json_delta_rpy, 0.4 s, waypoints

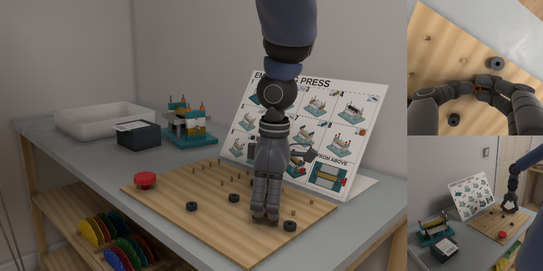R 610 -547 16, -1 0 -100, -83 -55 1, 2, tips 0 -14 158, 15 10 160, -15 11 160. Base. Camera 107 -975 389, 58 76 -29, 79 -61 0

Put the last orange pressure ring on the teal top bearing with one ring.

{"arm": {"position": {"x": 6.7, "y": 28.5, "z": 54.5}, "grip": 0.00, "thumb": {"thumb_x": 0.0, "thumb_y": 1.5, "thumb_z": -0.8}, "index": {"index_x": 0.0, "index_y": -1.3, "index_z": -0.7}, "middle": {"middle_x": 0.0, "middle_y": -0.9, "middle_z": -0.2}}}
